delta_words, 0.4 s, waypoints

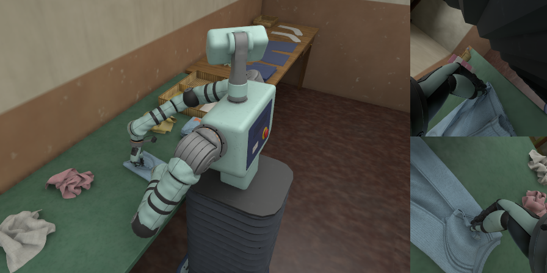R -292 985 1081, 21 92 34, -49 40 -78, 0, tips 13 34 106, 18 43 106, 3 40 106. L -73 992 1004, 17 95 28, -50 32 -80, 0, tips 12 -33 105, 19 -42 106, 4 -40 105. Base. Camera 1016, 1 60 80, 100 -2 0

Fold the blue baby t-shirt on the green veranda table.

R right 0 open 23t500486498i499515499m500520499 L right 0 open 19t501510499i499485499m498484500 B500500500
